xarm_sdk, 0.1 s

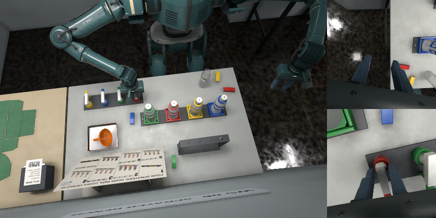R 304 -279 64, 0 0 -100, 0 -100 0, 28. L 434 375 254, 14 -4 -99, -26 -97 0, 40. Base. Camera 749 -167 1021, -34 3 -94, 13 99 -1
right.set_servo_cartesian([303.9, -278.9, 64.1, -179.9, 0.0, 0.0])
right.set_gripper_position(220)
left.set_servo_cartesian([434.3, 374.5, 253.9, -180.0, -8.1, -14.8])
left.set_gripper_position(311)
base.move(0.0, 0.0, 0.0)

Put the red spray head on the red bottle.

right.set_servo_cartesian([303.1, -278.8, 62.1, -179.9, 0.0, 0.1])
left.set_servo_cartesian([434.2, 374.5, 254.0, -180.0, -8.1, -14.8])
base.move(-0.2, -0.3, 0.0)
